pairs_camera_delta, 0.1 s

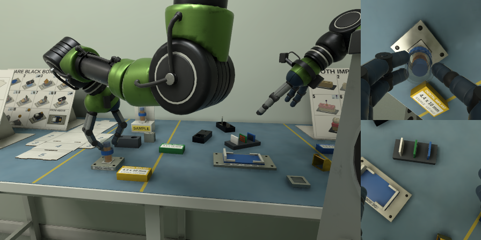R 286 -44 620, -25 66 71, 83 -24 51, 126, tips 0 -75 146, 12 74 147, -12 74 147. L -207 60 592, 1 97 25, 80 -16 58, 25, tips 0 21 145, 12 -21 146, -12 -21 146. Camera 279, 0 -97 -25

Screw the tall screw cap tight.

R: position x=+0 y=+0 z=+0 | L: position x=+0 y=+0 z=+0 rotation rx=-0.1 ry=-0.5 rz=-0.2 grip=+2 thumb thumb_x=+0 thumb_y=+1 thumb_z=+0 index index_x=+0 index_y=-2 index_z=+0 middle middle_x=+0 middle_y=-2 middle_z=+0
